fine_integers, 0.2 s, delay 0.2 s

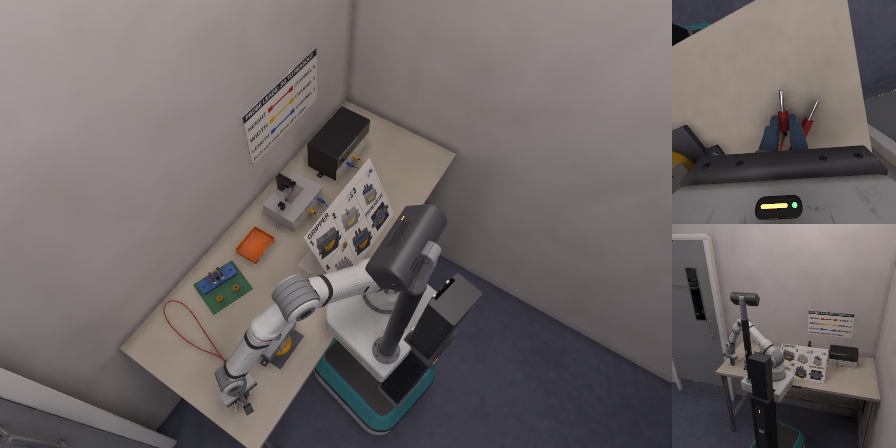R 167 561 13, -5 0 -100, 9 100 0, 13. Base. Camera -223 582 1592, 35 -38 -85, -70 -71 3
16684,56052,1342,-1405,-30871,-35,1326,0,0,0

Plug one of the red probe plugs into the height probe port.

16680,56059,2319,-1417,-30876,-36,0,4,1,1
